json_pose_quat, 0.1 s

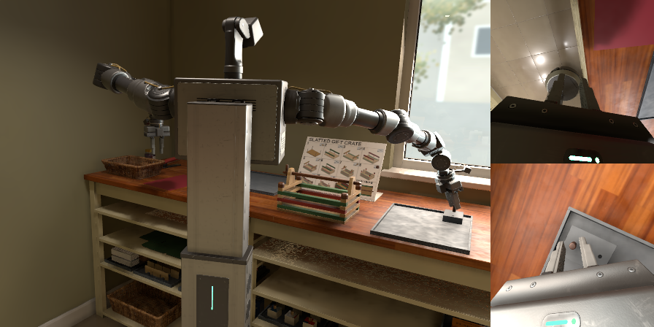R 445 -867 62, 12 -39 -92, -96 -29 0, 28. L 438 455 212, 0 0 -100, 71 -71 0, 29. Base. Camera -1238 -305 515, 96 19 -19, 20 -98 3
{"right": {"position": [0.445, -0.867, 0.062], "rotation": [0.123, 0.786, -0.583, 0.165], "gripper": 0.028}, "left": {"position": [0.438, 0.455, 0.212], "rotation": [0.000, 0.924, 0.382, 0.001], "gripper": 0.029}, "base": [0.000, 0.000, 0.000]}

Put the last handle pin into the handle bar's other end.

{"right": {"position": [0.445, -0.867, 0.061], "gripper": 0.000}}
